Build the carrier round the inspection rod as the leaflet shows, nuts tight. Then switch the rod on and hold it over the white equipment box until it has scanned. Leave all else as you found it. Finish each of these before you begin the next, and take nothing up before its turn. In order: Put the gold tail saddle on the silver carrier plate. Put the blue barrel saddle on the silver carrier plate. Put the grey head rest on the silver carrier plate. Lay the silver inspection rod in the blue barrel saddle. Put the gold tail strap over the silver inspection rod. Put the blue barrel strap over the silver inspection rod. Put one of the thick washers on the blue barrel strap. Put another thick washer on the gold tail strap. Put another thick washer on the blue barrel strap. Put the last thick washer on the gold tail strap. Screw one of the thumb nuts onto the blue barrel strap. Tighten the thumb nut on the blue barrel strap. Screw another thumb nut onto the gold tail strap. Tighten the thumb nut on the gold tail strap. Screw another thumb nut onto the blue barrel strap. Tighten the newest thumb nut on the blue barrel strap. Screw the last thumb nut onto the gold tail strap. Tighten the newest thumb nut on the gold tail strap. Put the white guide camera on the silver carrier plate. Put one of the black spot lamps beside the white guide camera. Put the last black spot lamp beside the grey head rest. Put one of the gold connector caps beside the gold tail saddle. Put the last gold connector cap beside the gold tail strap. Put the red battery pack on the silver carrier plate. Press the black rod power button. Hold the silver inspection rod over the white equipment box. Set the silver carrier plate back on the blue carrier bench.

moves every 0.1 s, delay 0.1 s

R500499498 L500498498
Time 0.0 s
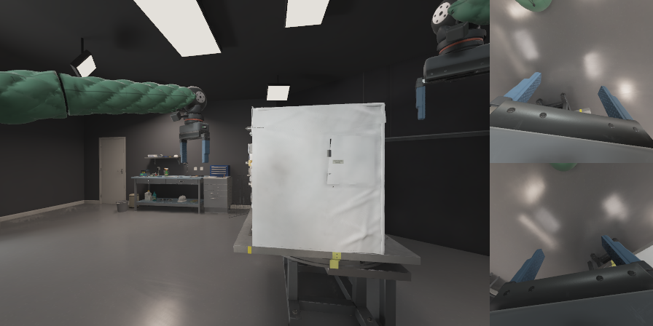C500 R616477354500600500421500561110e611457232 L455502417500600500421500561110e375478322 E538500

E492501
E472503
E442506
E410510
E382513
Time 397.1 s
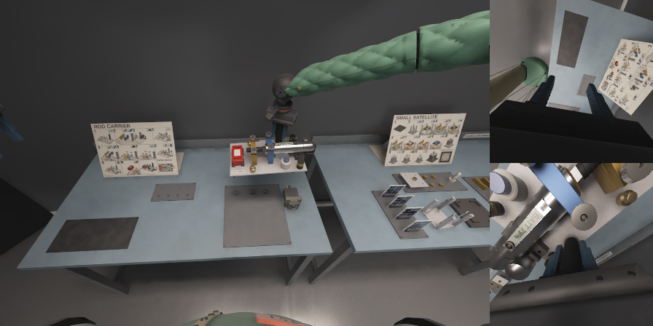C546 R535632413503600500410502544030e628519344 L342588343500600500494500600062e306556222 E500546

R487516542e465536526
R486516541e465535523
R486515541
R487514541494500504500
R487515541
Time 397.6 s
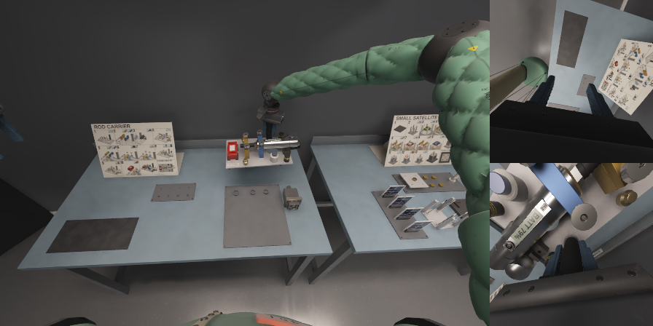C546 R528648437503600500410503544030e611533355 L342589343500600500494500600062e306556222 E500546

R488517540
R487520539495500504500
R489522534
R490523529
R492524522
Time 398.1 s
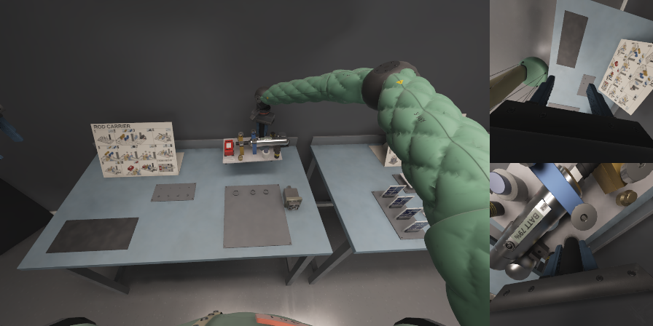C546 R522665459502600500410502544030e591554362 L342589343500600500494500600062e306556221 E500546

R494526515
R498528507
R499529502
R500527498
R500523497
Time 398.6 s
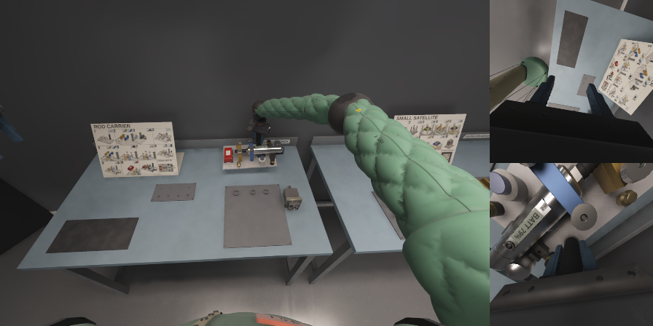C546 R520687466501600500410501544030e576574363 L342589342500600500494500600062e307556221 E500546

R500515497
R499507495
R497501493
R495498491
R497498493
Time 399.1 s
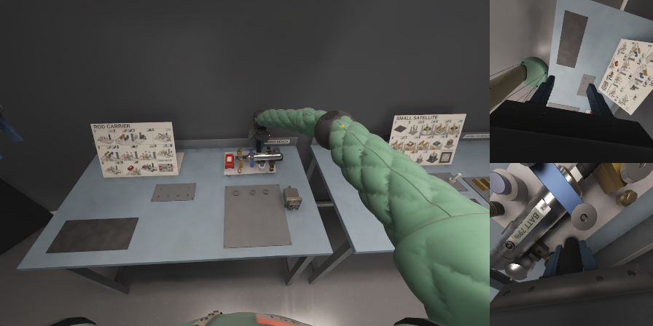C546 R521700466501600499410501544031e569586361 L342589343500600500494500600062e306556221 E500546

R497498493
R497499494
R499500495
R500498494
hold
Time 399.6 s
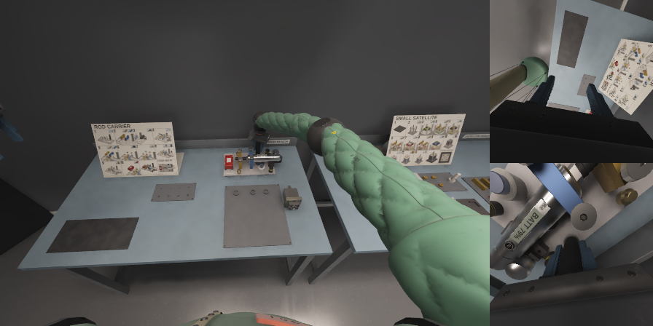C546 R520703467498600497410500544031e564592361 L342589343500600500494500600062e306556222 E500546

R500499493
hold
R500499493497499500525
R500506493503500498500
hold
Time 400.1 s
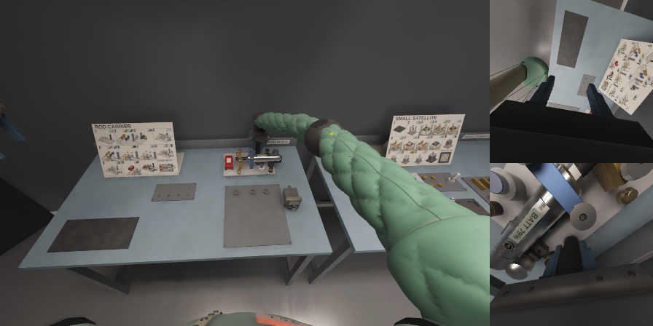C546 R520703468499600499410500544035e562593361 L342589344500600500494500600062e306556224 E500546

R500505492
R499503494
R500502495
R500500496
R501499496
